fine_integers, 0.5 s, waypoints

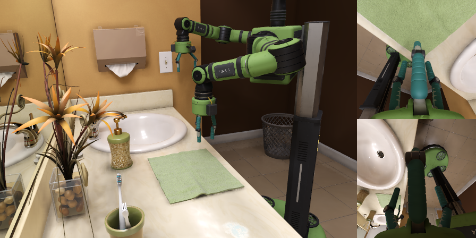R 496 42 1054, 0 0 -100, 0 -100 0, 102. L 201 452 884, 1 1 -100, 89 46 1, 52. Camera -198 1319 1272, 48 -82 -32, -87 -49 -4
49614,4230,105396,31415,12,2,10194,20109,45208,88415,16366,26754,198,5221

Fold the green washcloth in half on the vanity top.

49613,4230,105392,31416,14,1,10197,20569,41790,82566,11395,29066,783,3663
